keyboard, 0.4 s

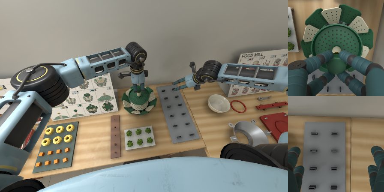R 247 523 415, -8 91 42, 98 0 19, 112, tips 18 -66 131, 19 65 131, -19 65 132, -19 -65 131. L -30 496 368, 1 100 -2, -15 2 99, 8, tips 19 12 130, 19 -12 130, -19 -9 129, -19 10 129. Base. Head -9 57. Camera 697, 0 84 54, 100 0 0

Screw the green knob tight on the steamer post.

L> w1 i1 e38 x8
